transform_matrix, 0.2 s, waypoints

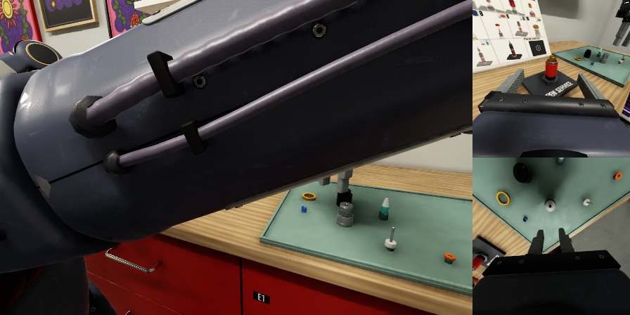R 470 -395 111, 0 1 -100, -60 -80 -1, 30. L 502 -61 64, 73 -68 -9, -68 -73 0, 110. Base. Camera 16 -403 288, 87 40 -29, 41 -91 -3
right matrix: 0.797 -0.604 0.001 0.470 -0.604 -0.797 0.008 -0.395 -0.004 -0.007 -1.000 0.111; gripper: 0.030
left matrix: 0.066 -0.683 0.728 0.502 -0.067 -0.731 -0.680 -0.061 0.996 -0.004 -0.094 0.064; gripper: 0.110
base: 0.000 0.000 0.000

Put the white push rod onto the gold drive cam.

right matrix: 0.797 -0.605 0.001 0.459 -0.605 -0.797 0.000 -0.437 0.001 -0.001 -1.000 0.102; gripper: 0.029
left matrix: 0.065 -0.683 0.728 0.502 -0.065 -0.731 -0.679 -0.061 0.996 -0.003 -0.092 0.064
